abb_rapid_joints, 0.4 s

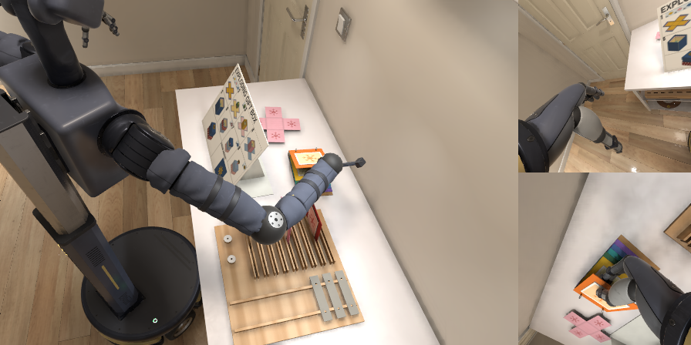R joints 35 57 -39 74 84 -57 129, 621 -401 65, 65 66 -36, -17 -34 -93, 2, tips 17 37 125, 24 55 126, 9 53 126, -10 43 56, -22 42 51. L joints 61 124 -41 142 101 -58 30, 317 374 342, 0 0 -100, -100 0 0, 96, tips 15 12 123, 21 -106 124, 4 -106 125, -13 -107 122, -28 -104 102. Torso joints 721. Base. Camera -168 -729 1002, 50 38 -78, 66 -75 6
T_ROB_R: MoveAbsJ [34.9,56.9,-38.5,73.6,83.9,-57.4,128.7], vmax, fine, tool0;
T_ROB_R: g_MoveTo 2.1;
T_ROB_R: Set_thumb [16.7,37.1,124.7];
T_ROB_R: Set_index [23.7,54.8,126.2];
T_ROB_R: Set_middle [8.6,53.5,125.7];
T_ROB_R: Set_ring [-10.5,43.0,56.1];
T_ROB_R: Set_little [-21.9,41.6,50.6];
T_ROB_L: MoveAbsJ [60.6,124.3,-40.8,142.1,101.3,-58.3,30.0], vmax, fine, tool0;
T_ROB_L: g_MoveTo 96.0;
T_ROB_L: Set_thumb [15.0,12.0,123.1];
T_ROB_L: Set_index [21.1,-105.6,124.2];
T_ROB_L: Set_middle [4.0,-106.2,125.3];
T_ROB_L: Set_ring [-12.6,-106.9,121.5];
T_ROB_L: Set_little [-28.1,-104.4,102.2];
Set_torso [720.6];
Set_base [0.0,0.0,0.0];

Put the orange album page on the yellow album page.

T_ROB_R: g_MoveTo 16.2;
T_ROB_R: Set_thumb [15.7,30.7,124.0];
T_ROB_R: Set_index [23.3,63.0,125.7];
T_ROB_R: Set_middle [8.0,62.7,125.1];
T_ROB_R: Set_ring [-10.5,42.3,60.3];
T_ROB_R: Set_little [-21.5,40.0,55.2];
Set_base [0.0,-0.1,0.0];
